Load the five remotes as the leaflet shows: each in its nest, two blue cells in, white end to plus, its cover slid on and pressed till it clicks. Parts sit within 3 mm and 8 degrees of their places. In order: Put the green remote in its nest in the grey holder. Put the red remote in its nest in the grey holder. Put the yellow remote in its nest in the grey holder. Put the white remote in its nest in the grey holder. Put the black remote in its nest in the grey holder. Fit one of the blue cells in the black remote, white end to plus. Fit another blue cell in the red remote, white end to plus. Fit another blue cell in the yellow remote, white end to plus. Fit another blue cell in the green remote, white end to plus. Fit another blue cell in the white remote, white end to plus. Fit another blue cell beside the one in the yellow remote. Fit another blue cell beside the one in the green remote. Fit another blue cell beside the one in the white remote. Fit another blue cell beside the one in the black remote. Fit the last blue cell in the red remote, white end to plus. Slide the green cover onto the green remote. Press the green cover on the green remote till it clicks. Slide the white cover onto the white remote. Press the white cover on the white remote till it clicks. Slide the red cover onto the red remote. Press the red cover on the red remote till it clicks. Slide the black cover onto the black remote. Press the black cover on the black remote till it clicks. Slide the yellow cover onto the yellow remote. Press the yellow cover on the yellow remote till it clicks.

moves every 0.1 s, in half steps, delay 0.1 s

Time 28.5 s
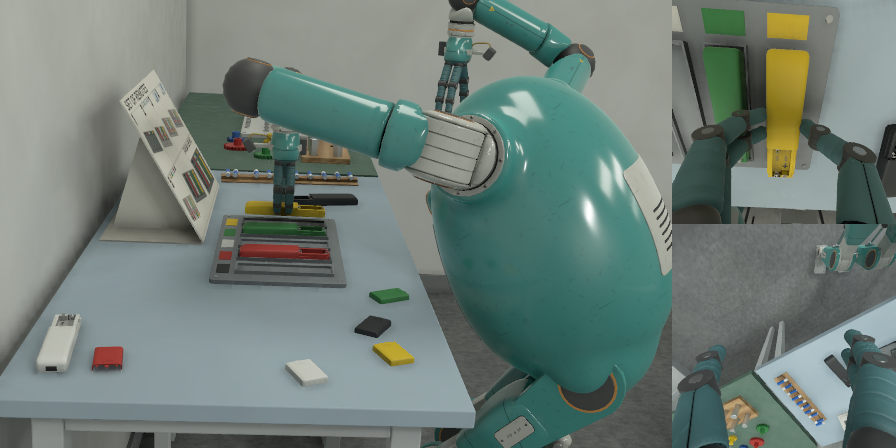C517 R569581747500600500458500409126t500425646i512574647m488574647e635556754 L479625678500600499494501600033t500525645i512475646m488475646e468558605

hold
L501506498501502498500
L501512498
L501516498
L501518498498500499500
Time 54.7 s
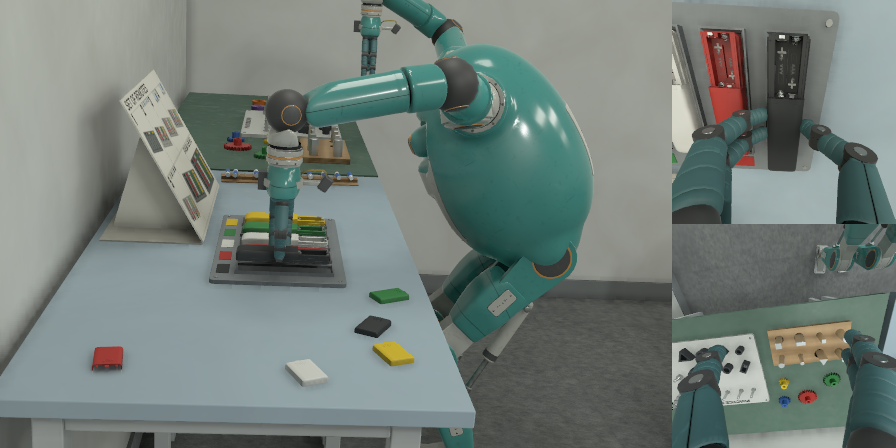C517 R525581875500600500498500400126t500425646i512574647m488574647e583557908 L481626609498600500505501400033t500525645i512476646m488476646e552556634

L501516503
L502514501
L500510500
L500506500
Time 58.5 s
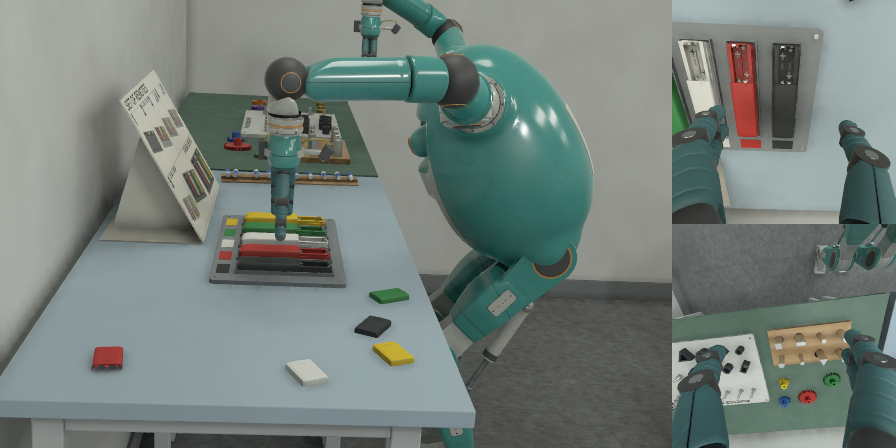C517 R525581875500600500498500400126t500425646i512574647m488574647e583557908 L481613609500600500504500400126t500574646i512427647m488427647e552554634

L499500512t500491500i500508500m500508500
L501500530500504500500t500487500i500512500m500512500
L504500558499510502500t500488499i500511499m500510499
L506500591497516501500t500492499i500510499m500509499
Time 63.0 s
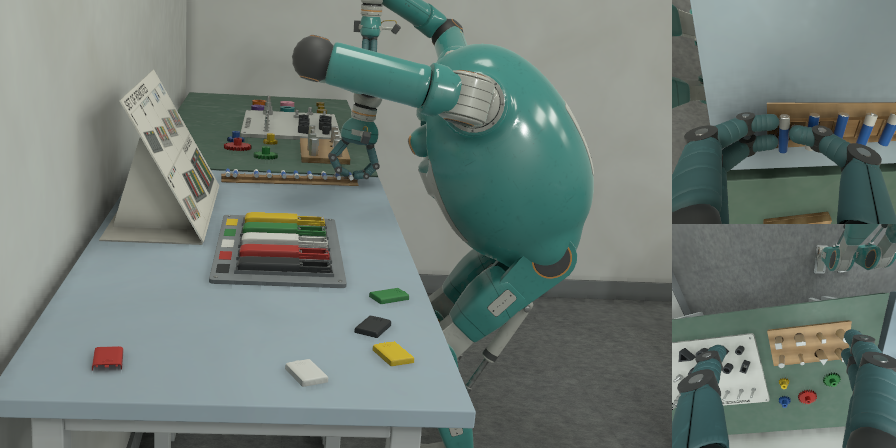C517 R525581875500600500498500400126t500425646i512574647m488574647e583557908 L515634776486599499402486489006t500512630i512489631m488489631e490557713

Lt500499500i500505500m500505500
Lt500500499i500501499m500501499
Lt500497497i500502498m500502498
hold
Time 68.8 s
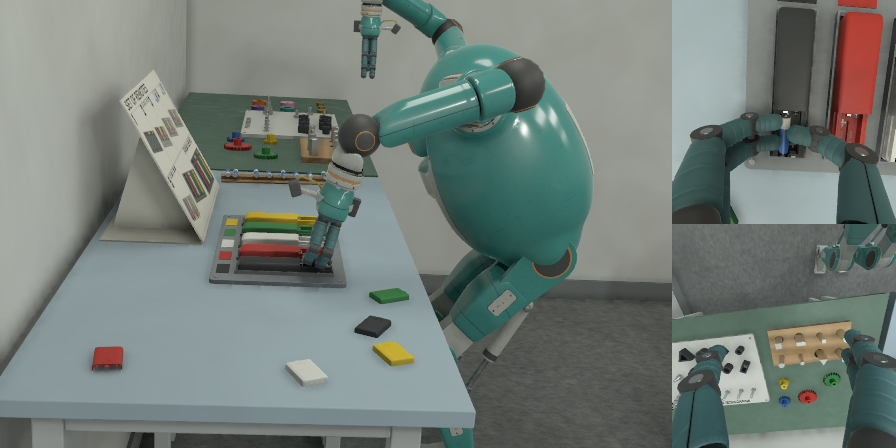C517 R525581875500600500498500400126t500425646i512574647m488574647e583557908 L495631609471596498494500600004t500512630i512490631m488490631e580554633

Lt500502500i500497500m500497500
Lt500504500i500496500m500496500
Lt500503500i500496500
Li500498500
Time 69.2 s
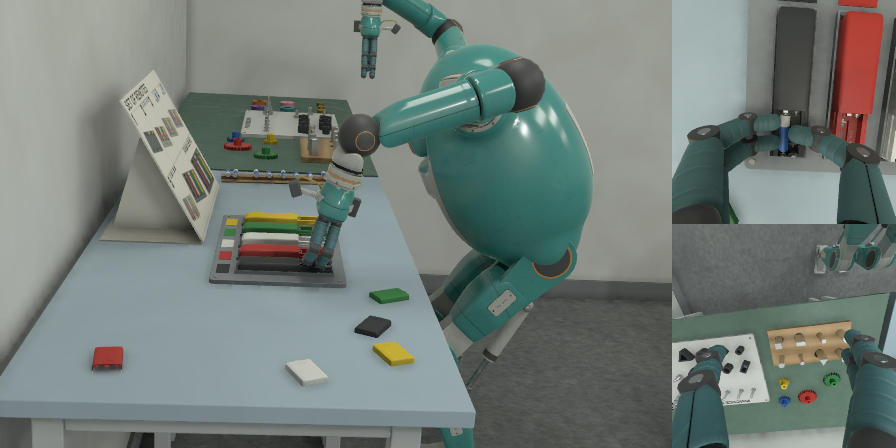C517 R525581875500600500498500400126t500425646i512574647m488574647e583557908 L495631608471596498494500600010t500514630i512487631m488487630e580554633

hold
L500498500501500498500
L500492500500500490500
L498486503501502481500
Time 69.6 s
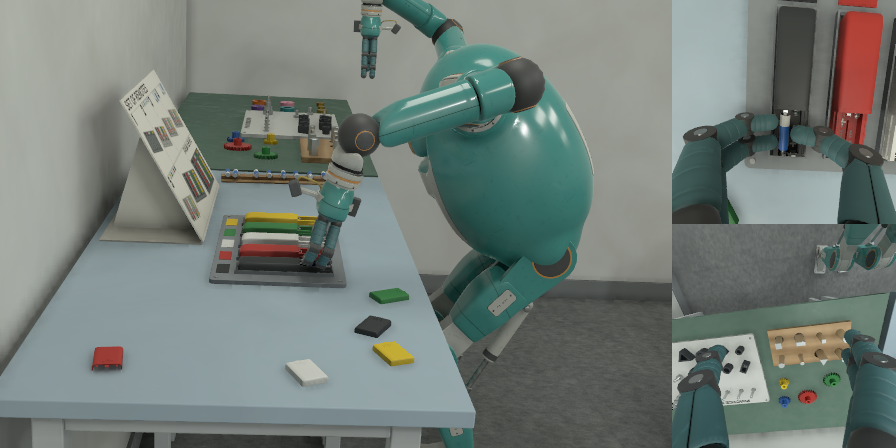C517 R525581875500600500498500400126t500425646i512574647m488574647e583557908 L495631608474596499494500600012t500515630i512486631m488486630e578554633

L499486516501502470500
L501492527500500464500
L503506521501500470500
L503516507502500479500
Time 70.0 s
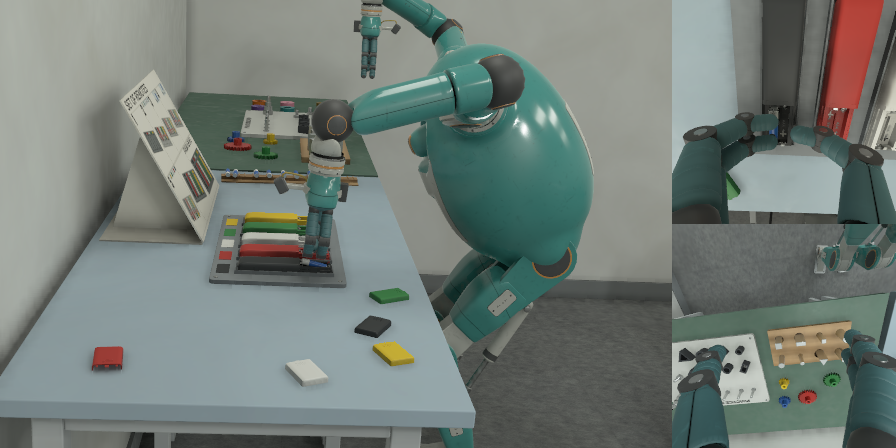C517 R525581876500600500498500400126t500425646i512574647m488574647e583557908 L496629613495600500495500600012t500515630i512486631m488486630e568553633

L503518499
L503516499499500497500
L501512498
L499506494
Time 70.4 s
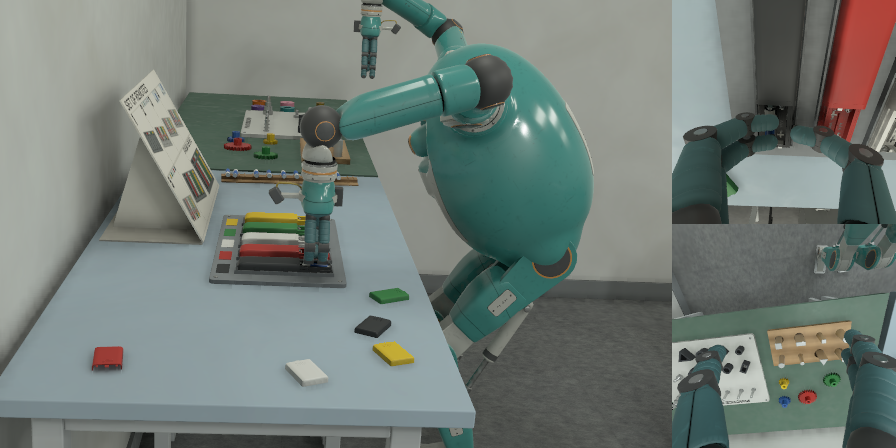C517 R525581875500600500498500400126t500425646i512574647m488574647e583557908 L496632612500600500495500600012t500515630i512487630m488486630e565554633

L501496496
L502488497i500499501
L500478490
L498474484
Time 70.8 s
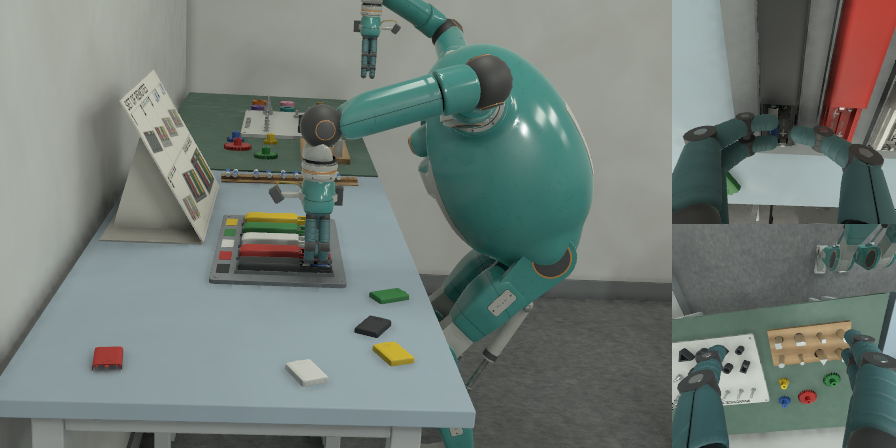C517 R525581875500600500498500400126t500425646i512574647m488574647e583557908 L496630611500600500494500600012t500515630i512486631m488486630e566553633

L499482487
hold
hold
hold
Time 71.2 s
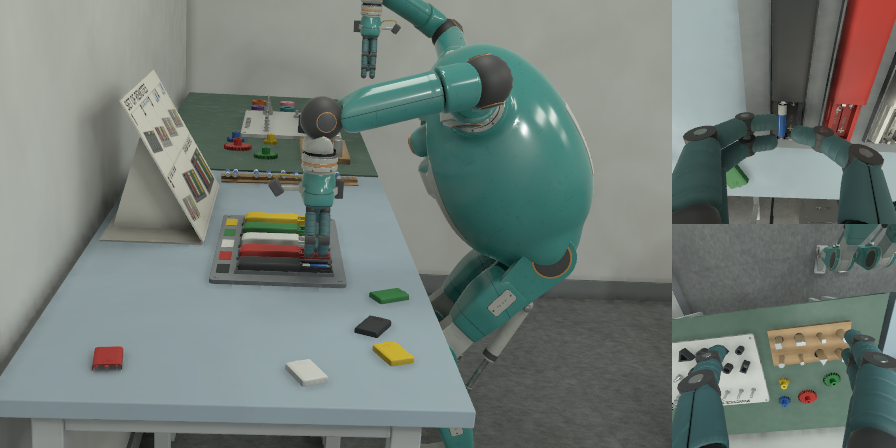C517 R525581875500600500498500400126t500425646i512574647m488574647e583557908 L496628609500600500495500600012t500515630i512486631m488486630e565553633

L501478506
L502458516500504500500
L501456552500510500500e523502499
L503464589498516499500e523504499
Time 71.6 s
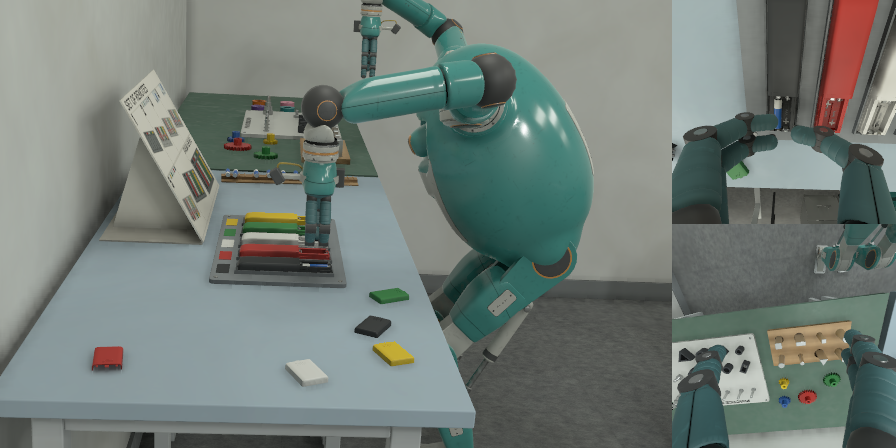C517 R525581875500600500498500400126t500425646i512574647m488574647e583556908 L496621614500600500498500600012t500515630i512486631m488486630e568553633

L500476614498522499500e522500500
L501488624498526499500e507500500
L500496628500528500500
L502502632500530500500
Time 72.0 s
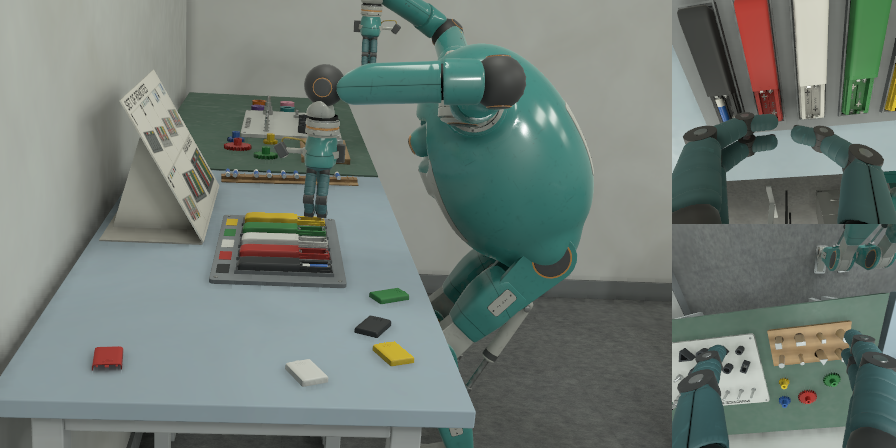C517 R525581875500600500498500400126t500425646i512574647m488574647e583557908 L497617637500600498514502599012t500515630i512486631m488486630e571553633

L500504631498532499500
L499502630497534501500
L498500627499536502500
L499500625500536500500
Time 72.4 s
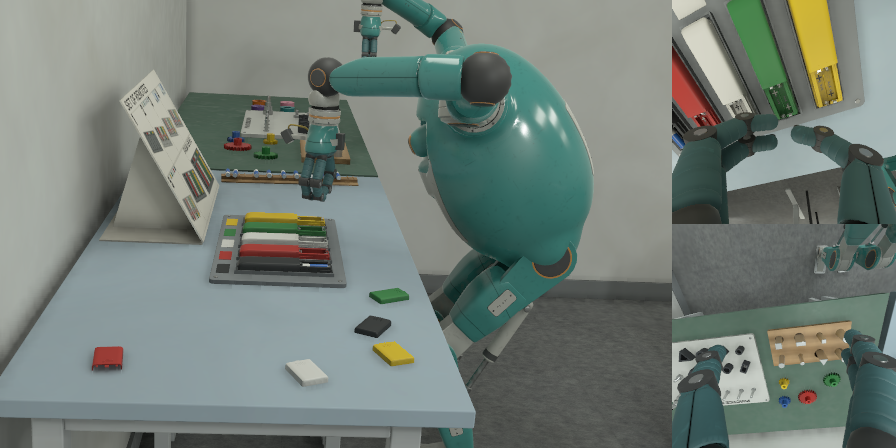C517 R525581875500600500498500400126t500425646i512574647m488574647e583557908 L497618669498600495541505591012t500515630i512486631m488486630e562552633

L502502625500536500500
L507502625500536500500
L507502621499536502500e408492529
L507500621499538502500e399488542
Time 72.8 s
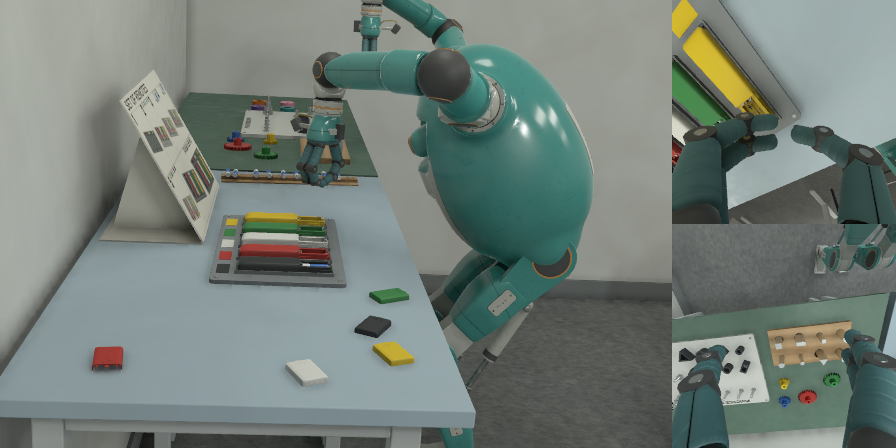C517 R525581875500600500498500400126t500425646i512574647m488574647e583556908 L498618696496600494564507576012t500515630i512486631m488486630e542552638

L508498624499538502500e391488557
L511498626501538503500e391488571
L512498624501536503500
L514500625499536502500
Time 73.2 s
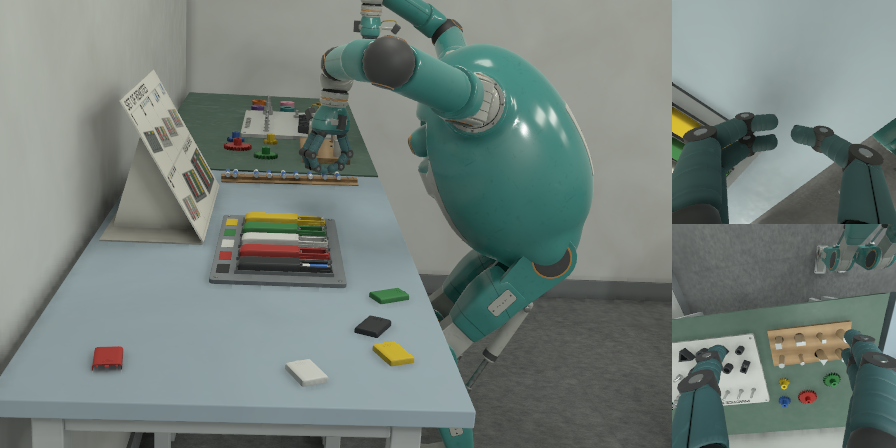C517 R525581875500600500498500400126t500425646i512574647m488574647e583557908 L500618723493600495583509555012t500515630i512486631m488486630e518549653

L514500625499534502500
L516500629502532501500e418490621
L517500628502530501500e433488624
L517502625501530503500e446494630
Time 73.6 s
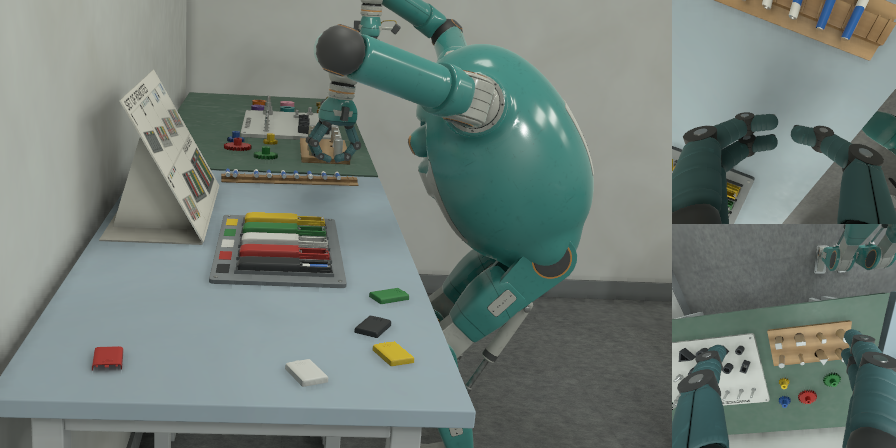C517 R525581875500600500498500400126t500425646i512574647m488574647e583557908 L503618747491599496593510536012t500515630i512486631m488486630e503548673

L513508623501528503500e458502626
L513518616502524501500e469512620
L510532589502520501500e480520590
L507546558502514501500
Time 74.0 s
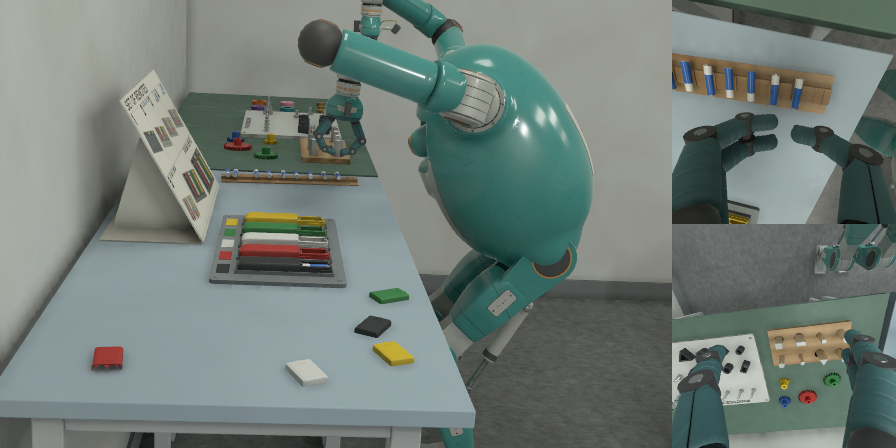C517 R525581876500600500498500400126t500425646i512574647m488574647e583557908 L506622775489599497598512515012t500515630i512486631m488486630e492549706

L502544526502508501500
L501534506
L501518498
hold
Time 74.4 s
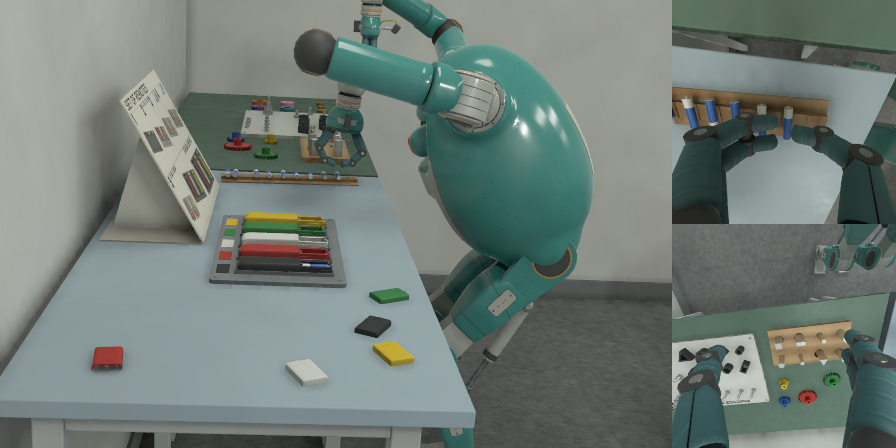C517 R525581875500600500498500400126t500425646i512574647m488574647e583557908 L506629778488599498599512512012t500515630i512486631m488486630e491554710

hold
hold
L499512502
L501524503
L501526503
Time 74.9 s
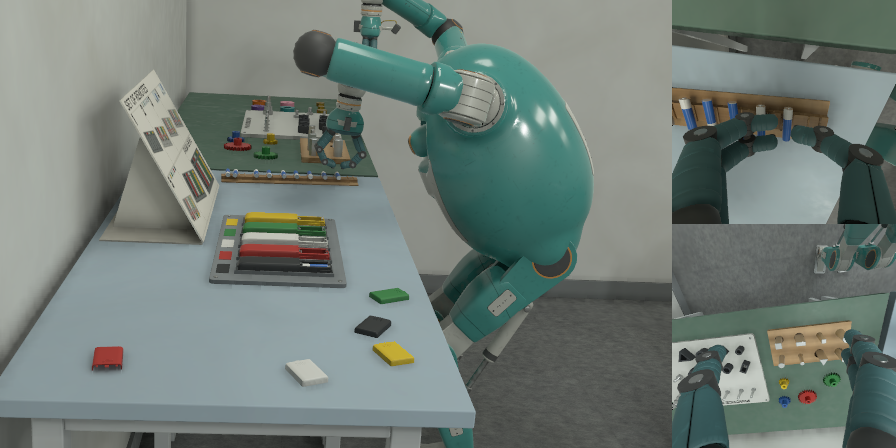C517 R525581875500600500498500400126t500425646i512574647m488574647e583557908 L506630778488599498599512512012t500515630i512486631m488486630e491554710

L501520503
hold
hold
L500500500
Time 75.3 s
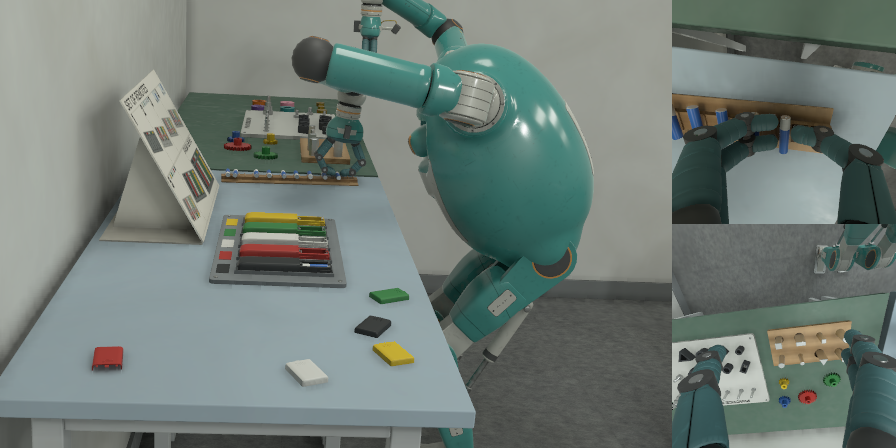C517 R525581875500600500498500400126t500425646i512574647m488574647e583557908 L507634779488599498599512512012t500515630i512486631m488486630e490557711

hold
Lt500495500i500505500m500504501
Lt500494500
Li500506500m500505500
Lt500501499i500503499m500506499
Lt500499498m500502498
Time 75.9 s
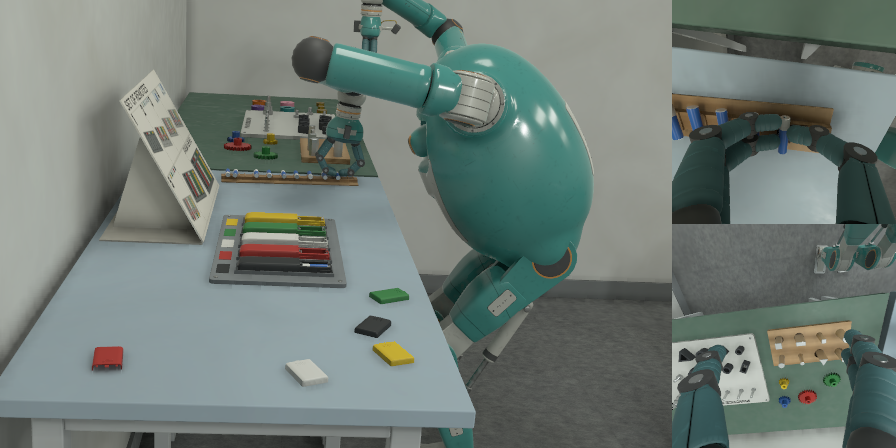C517 R525581875500600500498500400126t500425646i512574647m488574647e583557908 L507634779488599498599512512005t500511630i512490632m488490631e490557711

Lt500497497i500502498m500502498
Lt500496497
Lt500495497i500503498m500502499
Lt500495497
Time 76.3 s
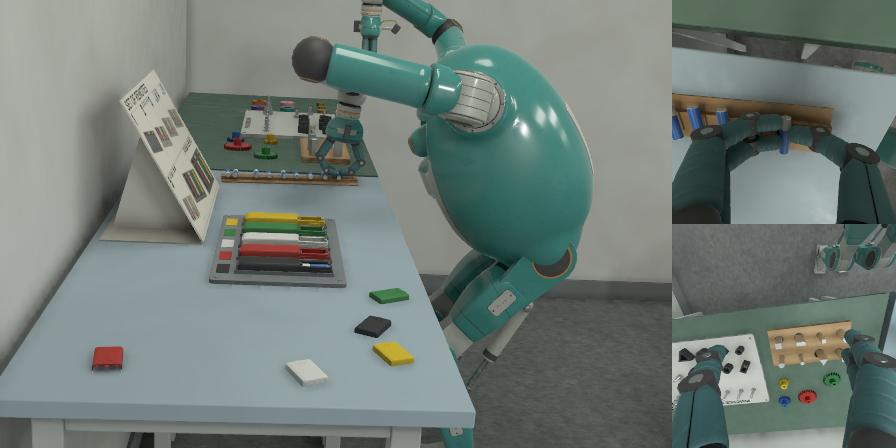C517 R525581875500600500498500400126t500425646i512574647m488574647e583557908 L507634779488599498599512512005t500512629i512491631m488490630e490557711

Lt500494497i500504498m500503498
hold
L500498500
L500480500
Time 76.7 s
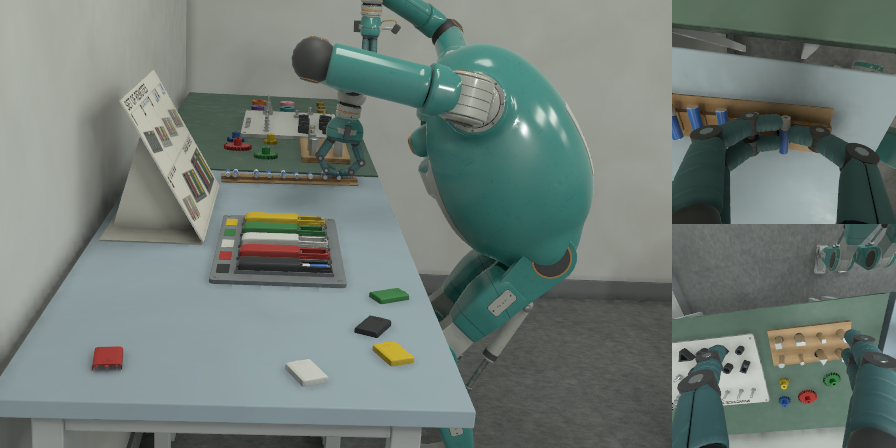C517 R525581875500600500498500400126t500425646i512574647m488574647e583557908 L507634779488599498599512512004t500512629i512490631m488490630e490557711

L499456494500498500500
L493436468503490499500
L485428437504482501500e520452417
L478444405506476499500e530462385
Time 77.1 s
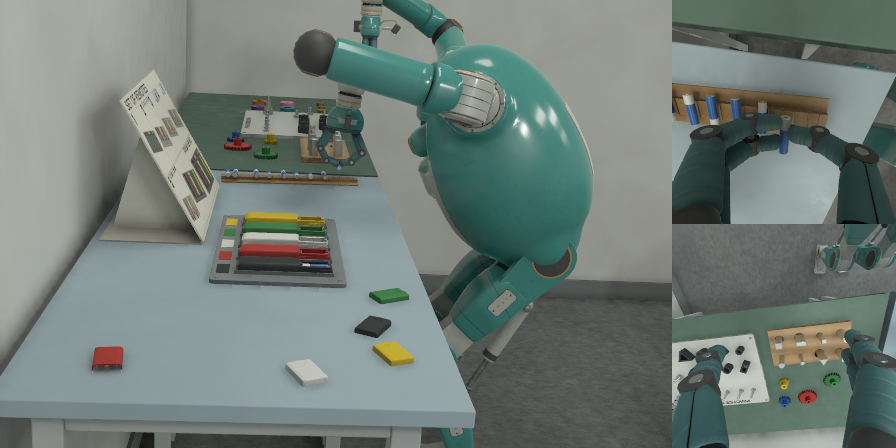C517 R525581876500600500498500400126t500425646i512574647m488574647e583557908 L506624774488599499598512517004t500512630i512490631m488490630e493550701

L472466384506470499500
L469486375506468499500
L470498373506466499500
L470502373506464499500e581508371
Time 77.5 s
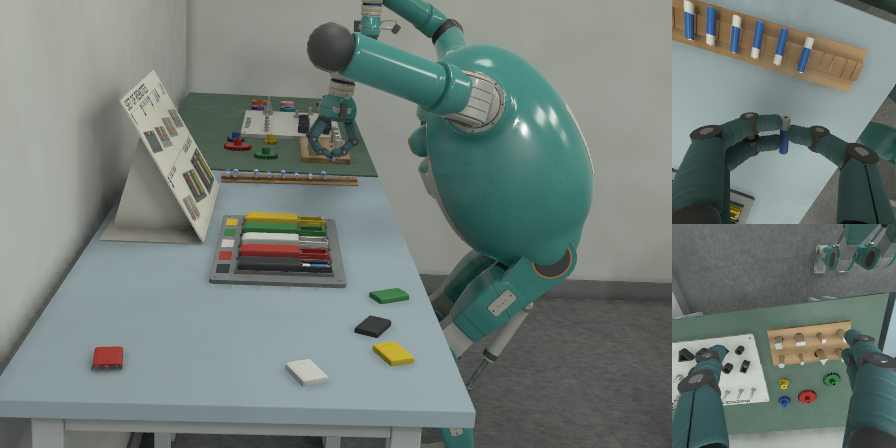C517 R525581875500600500498500400126t500425646i512574647m488574647e583557908 L499617749488599502592510539004t500512630i512490631m488490630e504549670

L471502376506464499500e593506382
L471502376506462502500e602510393
L470500373506460502500e609510407
L476500372506460502500e614510421
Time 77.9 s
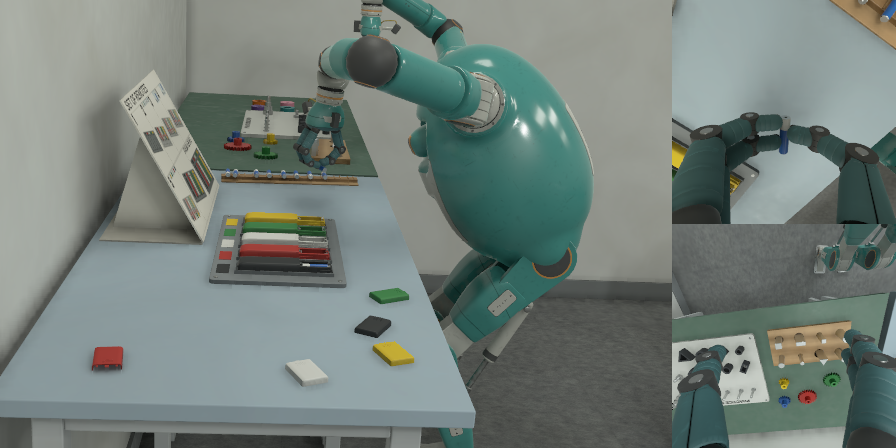C517 R525581875500600500498500400126t500425646i512574647m488574647e583557908 L493618722487599504577507563004t500512630i512490631m488490630e526551646

L483500372505460503500e616508436
L490502372507460504500e619504450
L496502371507460504500
L501502370504460505500
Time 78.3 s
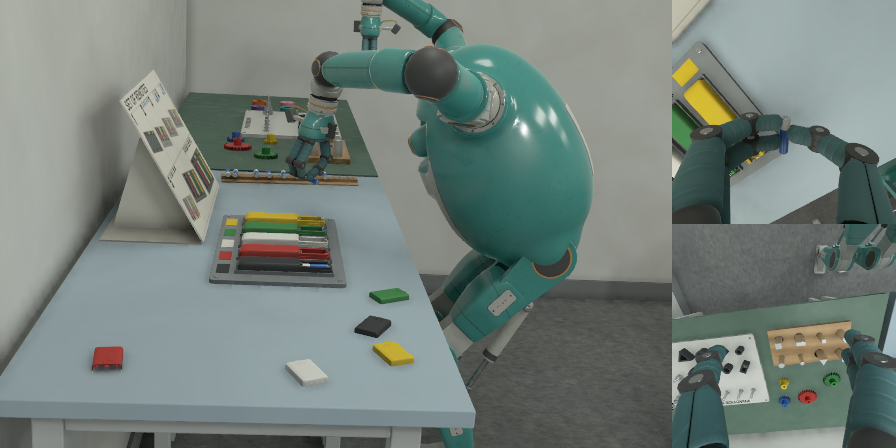C517 R525581875500600500498500400126t500425646i512574647m488574647e583556908 L490618694484599505554504584004t500512630i512490631m488490630e552552635

L506500371504460505500
L507498372505462506500e595506492
L506500374504464505500
L506502374503466507500
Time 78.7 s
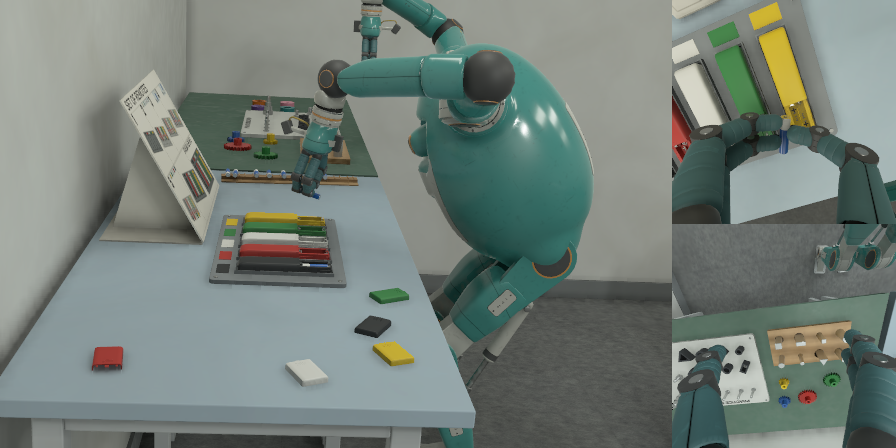C517 R525581875500600500498500400126t500425646i512574647m488574647e583557908 L491618665479598504528502596004t500512630i512490631m488490630e573553633

L511502374503466507500
L509504376502470504500e541504504
L506510378502474504500e523508501
L504526401499478504500
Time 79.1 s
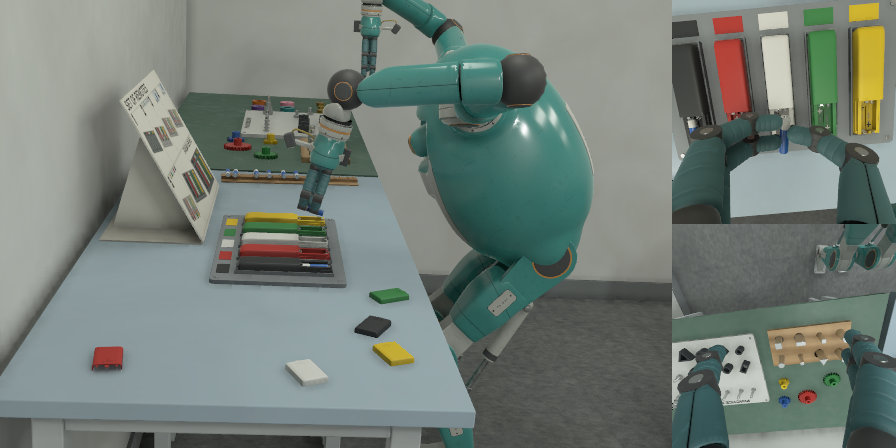C517 R525581876500600500498500400126t500425646i512574647m488574647e583557908 L492619638475597501504500600004t500512630i512490631m488490630e582553634

L506538431499484504500
L504540466499492502500
L502532489
L500518500
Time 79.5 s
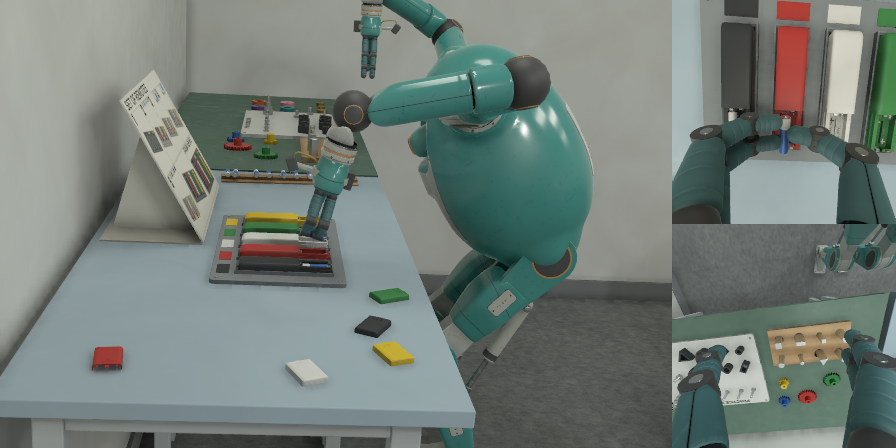C517 R525581875500600500498500400126t500425646i512574647m488574647e583557908 L493626625473596499494500600004t500512630i512490631m488490630e581553634

hold
hold
L499500502500498500500
Lm500503499
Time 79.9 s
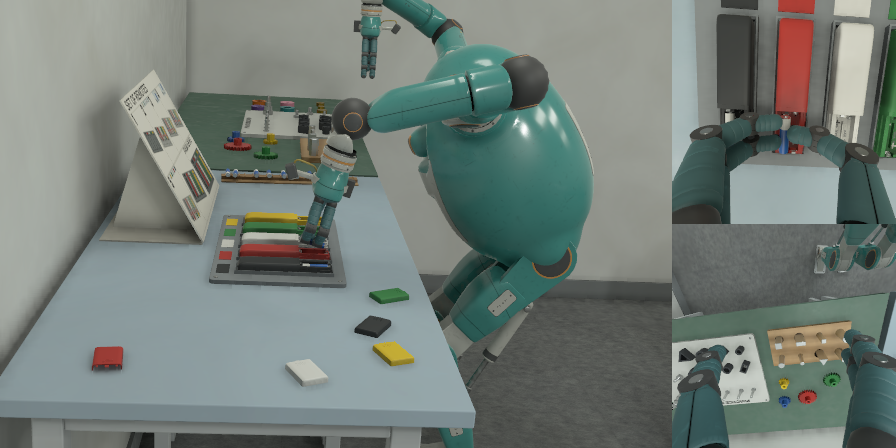C517 R525581875500600500498500400126t500425646i512574647m488574647e583557908 L493628625473596498494500600004t500512630i512490631m488490630e581553634

L500500500
L500502500
L499508502501502503500
L501514503
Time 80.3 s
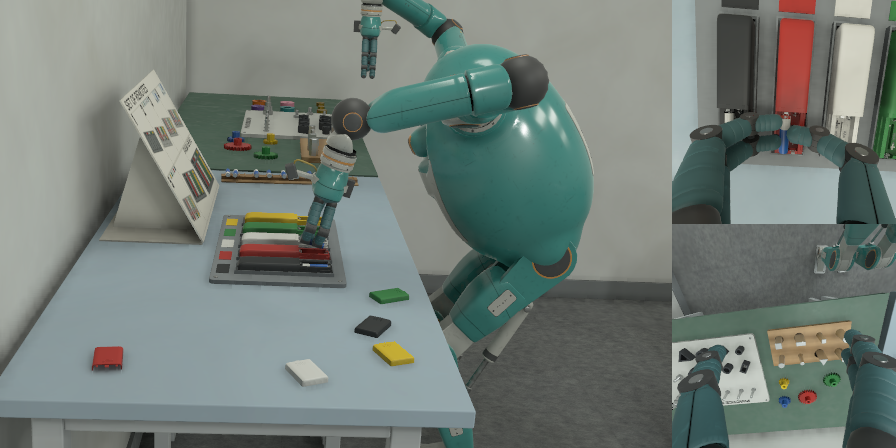C517 R525581875500600500498500400126t500425646i512574647m488574647e583557908 L493628625472596498494500600004t500512630i512490631m488490631e581553634

L502514501
L500512500
L500506500
L503502499
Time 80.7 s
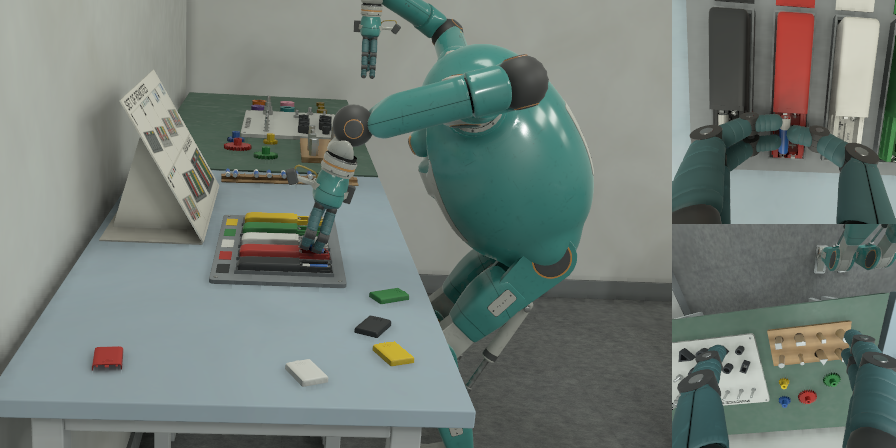C517 R525581875500600500498500400126t500425646i512574647m488574647e583557908 L493631626472596499494500600004t500512630i512490631m488490631e581553634

L504500501
L504500501
hold
L502500501
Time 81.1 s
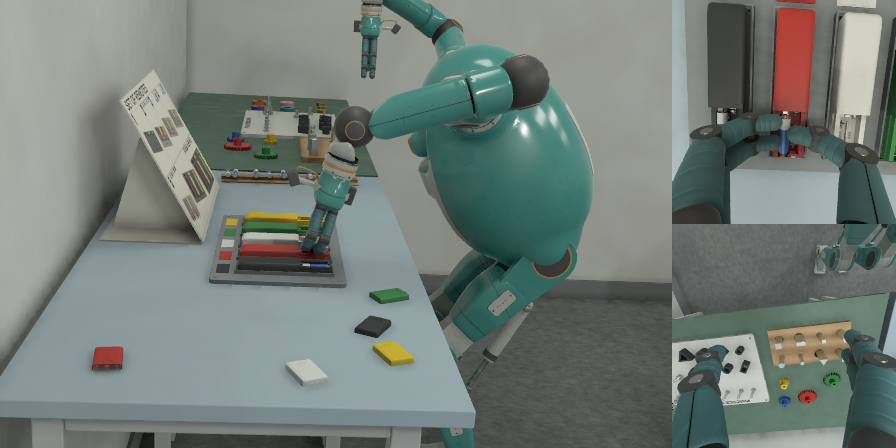C517 R525581875500600500498500400126t500425646i512574647m488574647e583557908 L494631626471596499494500600004t500512630i512490631m488490631e581553634

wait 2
Lt500496497i500504498m500502499
Lt500499499i500501499m500501500
Lt500501500i500499500m500499500
Lt500502500i500498500m500498500
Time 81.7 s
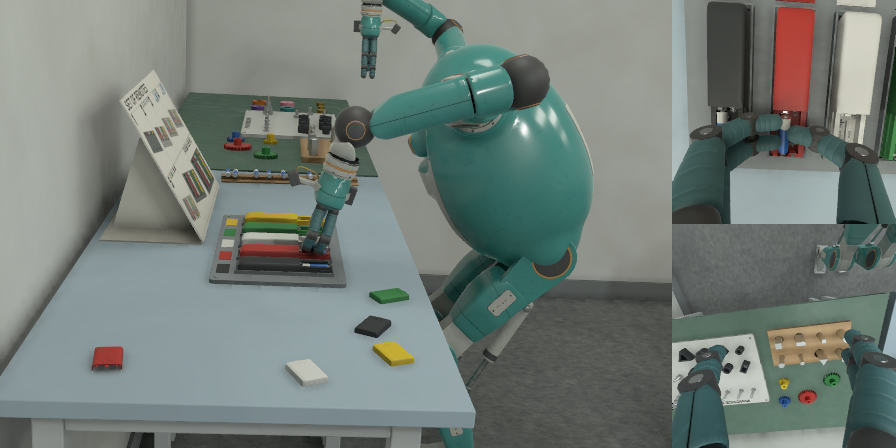C517 R525581875500600500498500400126t500425646i512574647m488574647e583557908 L494631626471596499494500600005t500512629i512490631m488490631e582553634

Lt500504500i500496500m500496500
Lt500503500
hold
hold
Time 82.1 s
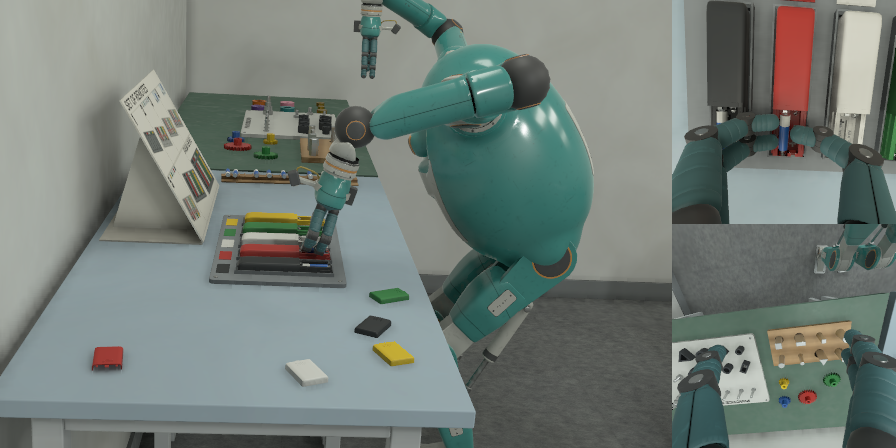C517 R525581875500600500498500400126t500425646i512574647m488574647e583557908 L494631626471596499494500600012t500515629i512487631m488486631e582553634

hold
L498492499501500491500
L499484502501500481500
L500488514500500471500
L503496528500500464500
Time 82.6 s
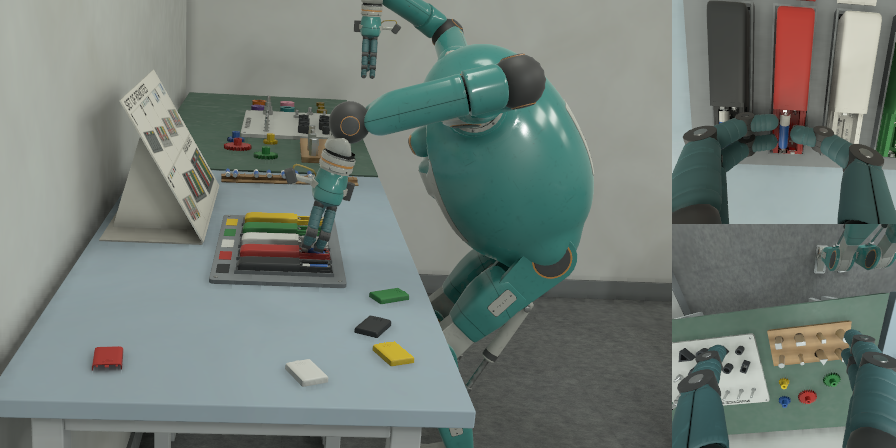C517 R525581875500600500498500400126t500425646i512574647m488574647e583557908 L494629626480598499494500600012t500515629i512486631m488486631e576552633

L503506521501500470500
L500514507501500481500
L500518500500500490500
L501516498
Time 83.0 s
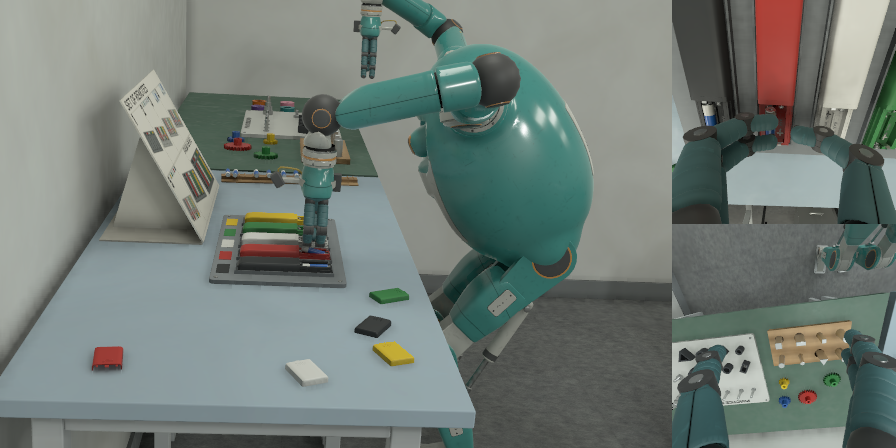C517 R525581875500600500498500400126t500425646i512574647m488574647e583557908 L495631630499600500494500600012t500515629i512487630m488486631e567553633

L502512497
L501506496
L501496496
L501488496i500499501
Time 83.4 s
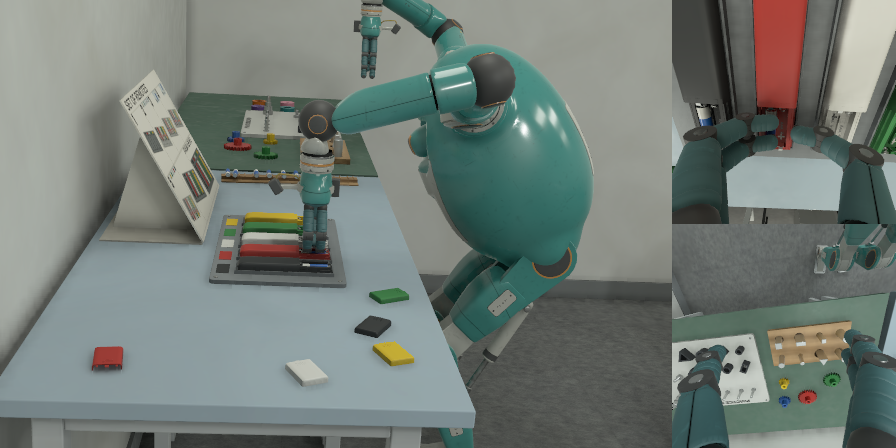C517 R525581876500600500498500400126t500425646i512574647m488574647e583557908 L495632629500600499494501600011t500515629i512487630m488487630e567553633

L500476490
L501472484
L502482487
hold
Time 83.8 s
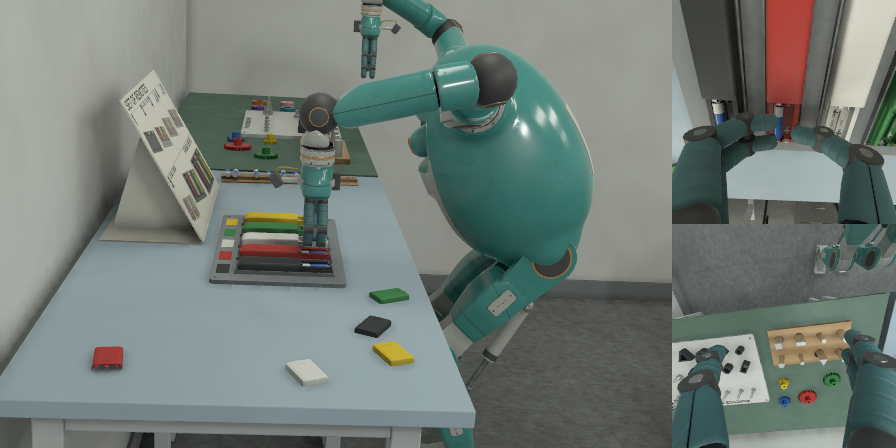C517 R525581875500600500498500400126t500425646i512574647m488574647e583557908 L495628627500600500494500600012t500515629i512486631m488486631e568552633

hold
hold
L499480502500502500500
L500460510e508504498
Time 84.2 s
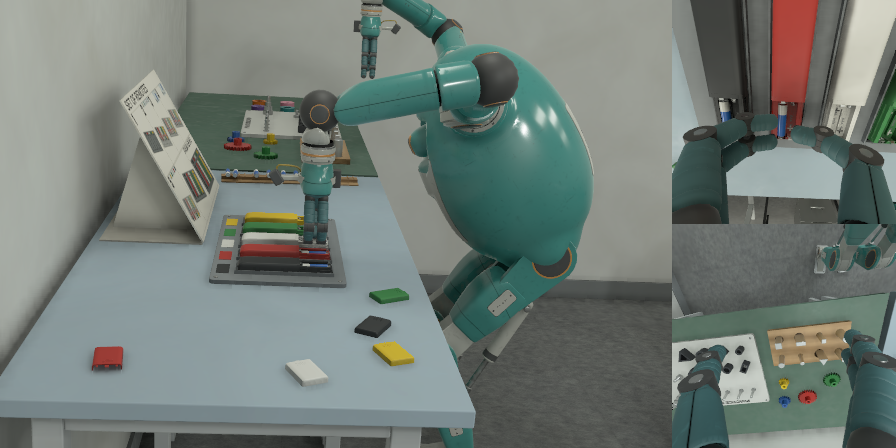C517 R525581875500600500498500400126t500425646i512574647m488574647e583557908 L495626627500600500495500600012t500515629i512486631m488486631e568552633

L501454544500510500500e513504499
L503460584500520500500e507500500
L504474612498524499500e497500501
L501488624497528501500
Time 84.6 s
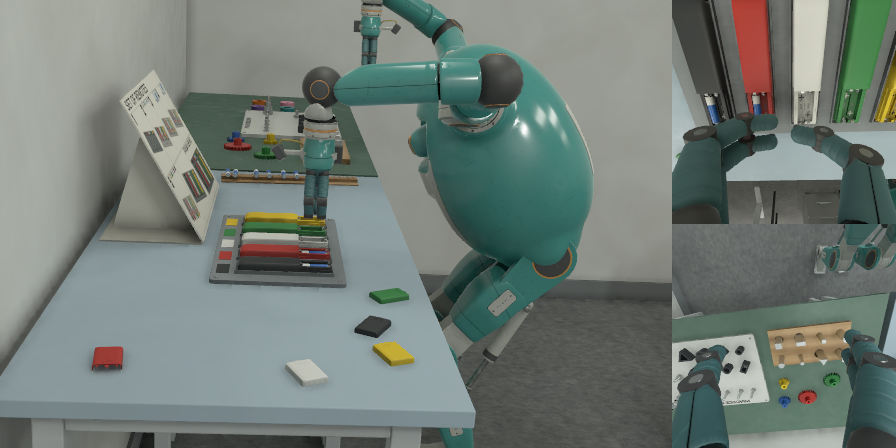C517 R525581875500600500498500400126t500425646i512574647m488574647e583557908 L496618643500600499507501600012t500515629i512486631m488486631e570553633

L501498626497532501500
L502502625498534499500
L503504623498536499500
L503502623500536500500
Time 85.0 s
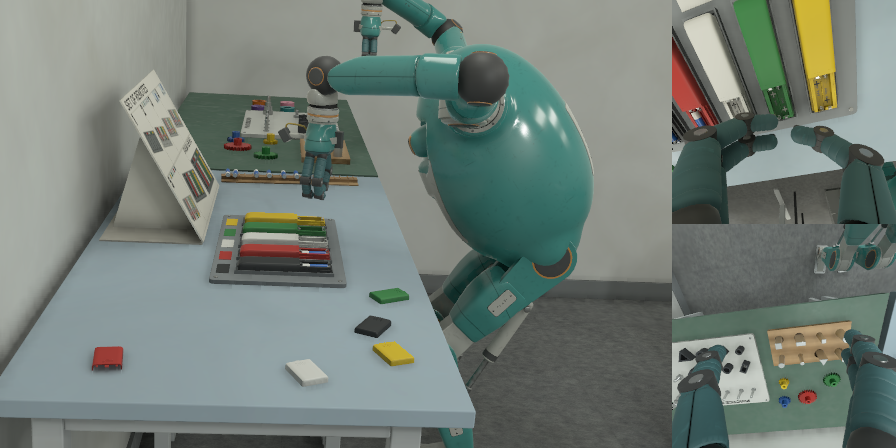C517 R525581875500600500498500400126t500425646i512574647m488574647e583557908 L496618670499600496532504595012t500515629i512486631m488486631e560552633

L502500625500538500500
L501500626499540502500
L499502625499540502500e398490537
L501504624499540502500e392488548
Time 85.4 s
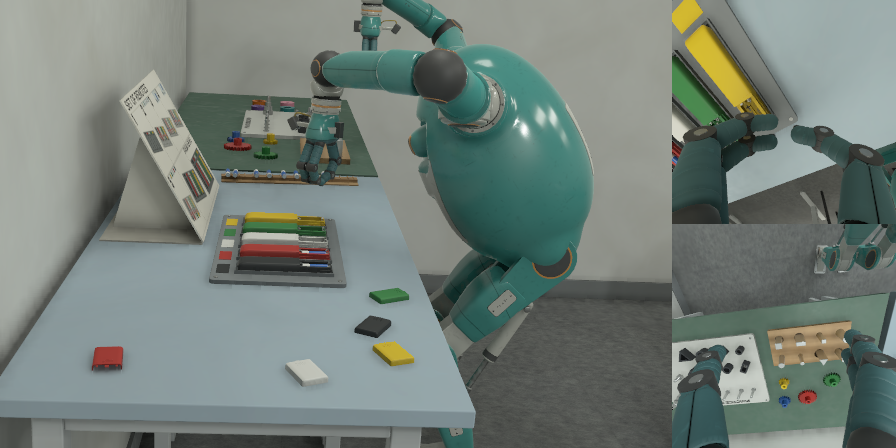C517 R525581875500600500498500400126t500425646i512574647m488574647e583557908 L496618697497600495558506581012t500515629i512486631m488486631e540552639

L503500623499542502500e391490561
L507498625499542502500
L504496626499540502500
L502498625499538502500
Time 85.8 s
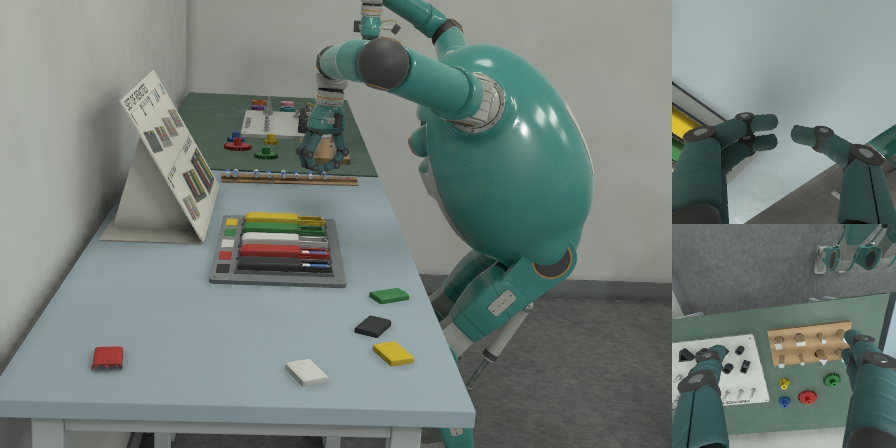C517 R525581875500600500498500400126t500425646i512574647m488574647e583557908 L497617724494600494580508559012t500515629i512486631m488486631e516550655

L501500624501538503500e414494606
L499500625501538503500e425492614
L501500626501536503500e435498620
L504502626501532503500e447502624
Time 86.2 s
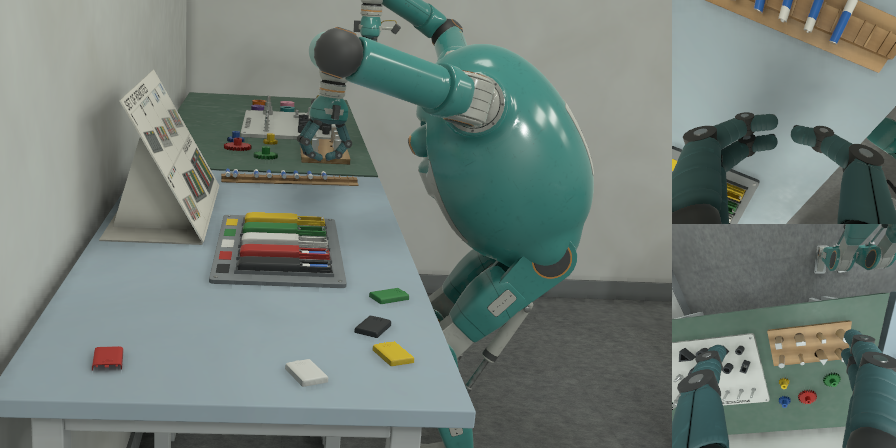C517 R525581875500600500498500400126t500425646i512574647m488574647e583557908 L497617748491599495592510537012t500515629i512486631m488486631e502549673

L503508620501530503500e461504618
L503516609501526503500e473508607
L504534580501520503500
L505552547502516501500
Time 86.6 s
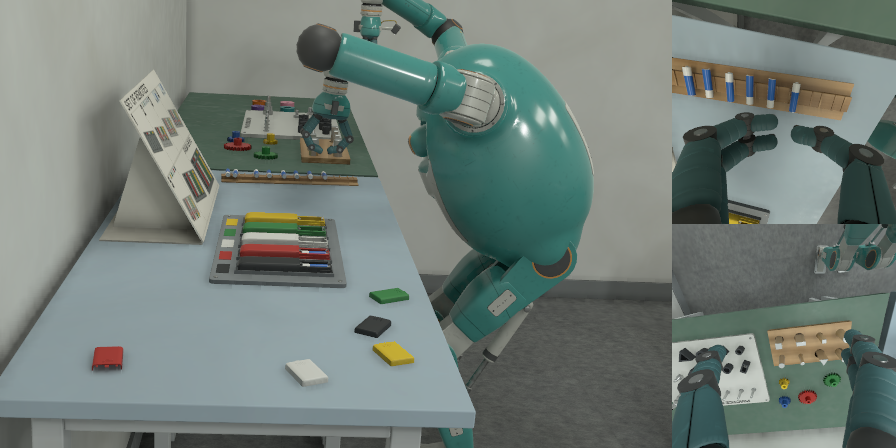C517 R525581876500600500498500400126t500425646i512574647m488574647e583557908 L498622775488599497598512516012t500515629i512486631m488486631e492551704

L501548520
L499536504
L498516499
L501506498
